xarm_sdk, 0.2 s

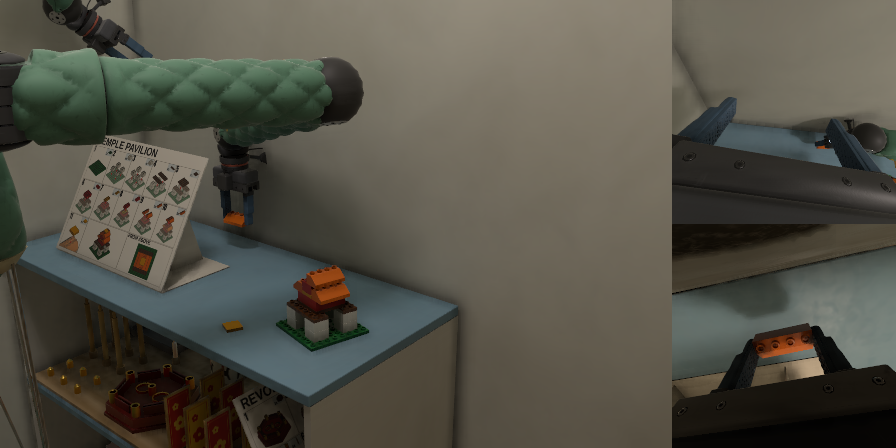R 747 64 85, 0 0 -100, 8 -100 0, 63. L 705 381 439, 75 -18 -64, -8 -98 18, 110. Base. Camera -312 -1281 643, 68 66 -32, 69 -72 -1
right.set_servo_cartesian([747.1, 63.5, 85.2, 179.9, 0.0, 4.6])
right.set_gripper_position(485)
left.set_servo_cartesian([704.8, 381.2, 439.4, 164.2, -48.6, 7.3])
left.set_gripper_position(850)
base.move(0.0, 0.0, 0.0)

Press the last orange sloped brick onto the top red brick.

right.set_servo_cartesian([748.6, 17.3, 121.8, 179.9, 0.0, -8.9])
right.set_gripper_position(409)
left.set_servo_cartesian([704.9, 380.7, 439.5, 164.3, -48.6, 7.2])
